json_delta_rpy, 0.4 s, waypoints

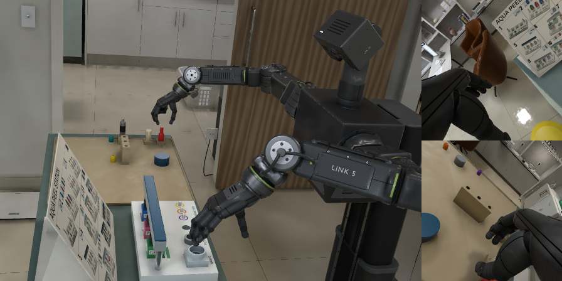R 414 -636 127, 0 2 -100, 100 0 0, 36, tips 13 15 104, 20 64 105, 5 64 105, -8 34 56, -18 33 50. L 453 343 290, 0 0 -100, -100 0 0, 81, tips 13 10 103, 18 -89 104, 3 -90 105, -11 -90 102, -24 -88 86. Base. Camera 709 1143 836, -24 -89 -39, -97 21 11

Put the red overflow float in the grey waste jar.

{"right": {"position": {"x": -3.0, "y": -72.9, "z": -17.7}, "rotation": {"roll": -1.0, "pitch": 0.0, "yaw": -9.6}, "thumb": {"thumb_x": 0.1, "thumb_y": -0.3, "thumb_z": 0.0}, "index": {"index_x": 0.4, "index_y": 0.0, "index_z": 0.1}, "middle": {"middle_x": 0.0, "middle_y": -0.1, "middle_z": 0.0}, "ring": {"ring_x": 0.0, "ring_y": 0.0, "ring_z": 0.1}, "little": {"little_x": 0.4, "little_y": 0.1, "little_z": -0.5}}, "left": {"position": {"x": 0.2, "y": -0.3, "z": 0.0}, "rotation": {"roll": -0.1, "pitch": 0.0, "yaw": 0.0}}}
